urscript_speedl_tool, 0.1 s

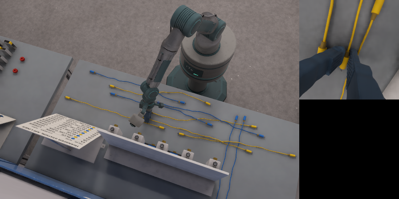R -85 1426 452, -11 94 -33, -30 -35 -89, 10. Base. Camera 1437, -4 93 37, 100 5 0

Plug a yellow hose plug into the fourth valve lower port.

speedl(in_tool([0.014, 0.047, -0.149, 0.00, 0.00, 0.00]), a=5)
rq_move(241)
set_base([0.000, 0.000, 0.00])
